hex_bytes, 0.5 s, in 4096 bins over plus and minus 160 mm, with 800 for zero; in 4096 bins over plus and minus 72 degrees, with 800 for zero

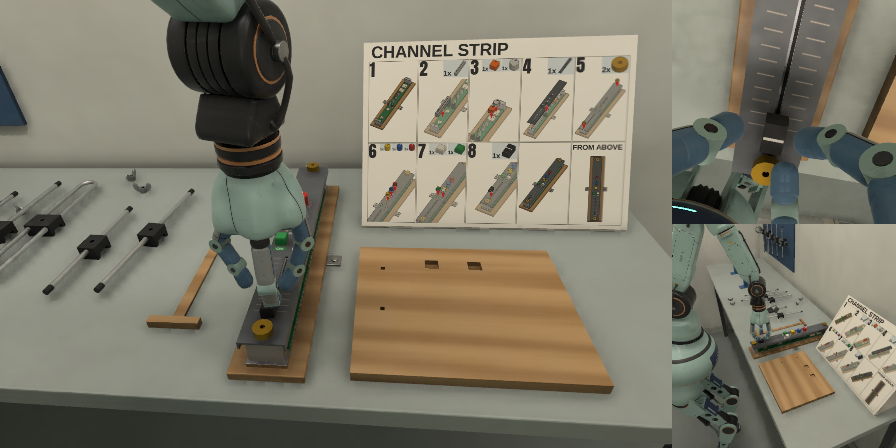R -87 325 364, 0 100 0, 92 0 -40, 28, tips 0 -35 146, 13 8 147, -13 8 146. Base. Camera 404, -3 56 83, 100 5 0

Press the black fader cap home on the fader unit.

8167BF7E28008049E4CCF800800800800800800800800800800800800
